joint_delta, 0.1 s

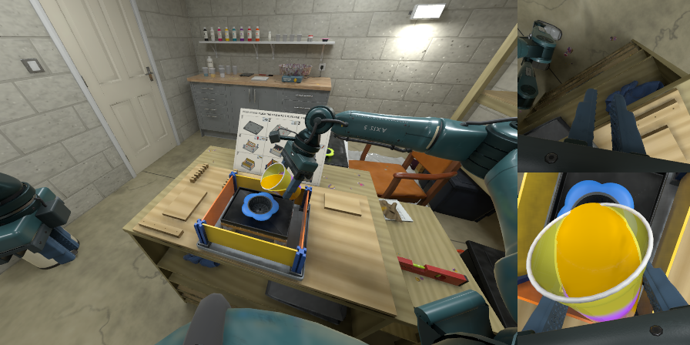R joints 96 52 -96 102 -72 73 -43, 466 -173 186, 1 36 -93, 100 0 1, 67. L joints 86 74 -77 122 -86 99 -26, 365 310 200, 0 0 -100, 96 26 -1, 16. Torso joints 410. Base. Head -13 38. Camera 114 -19 531, 77 -18 -62, -22 -97 0

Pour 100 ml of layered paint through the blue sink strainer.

R509487493500486515517496 B500500500
